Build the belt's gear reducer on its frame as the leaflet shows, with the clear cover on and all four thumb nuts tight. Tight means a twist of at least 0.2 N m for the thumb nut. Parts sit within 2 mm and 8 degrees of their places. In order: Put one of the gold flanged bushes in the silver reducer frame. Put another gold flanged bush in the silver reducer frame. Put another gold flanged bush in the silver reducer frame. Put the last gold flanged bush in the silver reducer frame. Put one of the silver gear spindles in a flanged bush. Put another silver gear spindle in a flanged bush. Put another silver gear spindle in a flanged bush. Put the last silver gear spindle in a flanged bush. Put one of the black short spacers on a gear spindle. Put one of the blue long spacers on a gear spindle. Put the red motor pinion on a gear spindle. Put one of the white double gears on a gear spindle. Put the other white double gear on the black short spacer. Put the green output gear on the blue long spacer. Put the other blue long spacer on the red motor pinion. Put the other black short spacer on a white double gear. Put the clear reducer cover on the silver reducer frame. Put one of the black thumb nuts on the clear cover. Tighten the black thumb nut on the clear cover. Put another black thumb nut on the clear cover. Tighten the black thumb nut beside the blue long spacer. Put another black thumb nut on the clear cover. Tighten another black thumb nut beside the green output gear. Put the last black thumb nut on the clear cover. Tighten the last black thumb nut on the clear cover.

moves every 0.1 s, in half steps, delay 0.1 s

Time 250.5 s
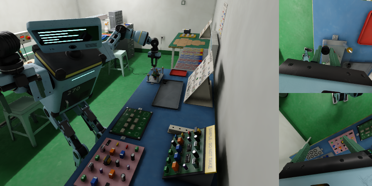C531 R396589380500600500559500581110e323557393 L530652630500600500578500437026e456575628

L500498498498602498500e493520511
L498498498498602500500
L498498498498602498500
L498498500498604498500e493518509
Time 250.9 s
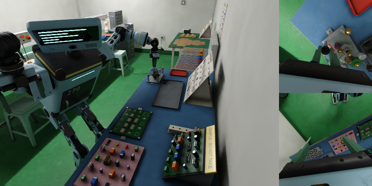C531 R396589380500600500559500581110e323557393 L530652630500600500512500401026e455578630

L498498500498604500500
L498498500498602500500
L498498500498602500500
L500498500498602500500e497518506
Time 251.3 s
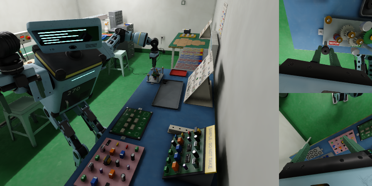C531 R396589380500600500559500581110e323557393 L530652630500600501438501421025e454581631

L500498500498602500500
L500498500498604500500
L500498502498604500500
L500498502498602500500e498514504
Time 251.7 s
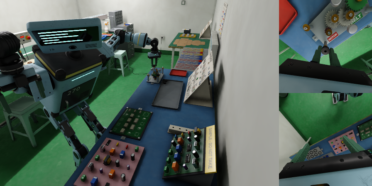C531 R396589380500600500559500581110e323557393 L530652630500600500401500488025e454584632

L500498502500602500500
L500498502500602500500
L500498502500602500500e500512504
L502498502500604500500
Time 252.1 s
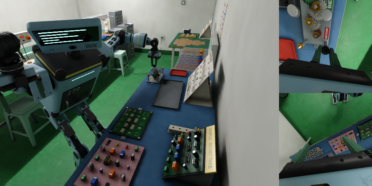C531 R396588380500600500559500581110e323557393 L530652630500600500420500560025e453587633

L502498502500598500500
L502498502500572500500
L502498500500544500500
L502498500500520498500
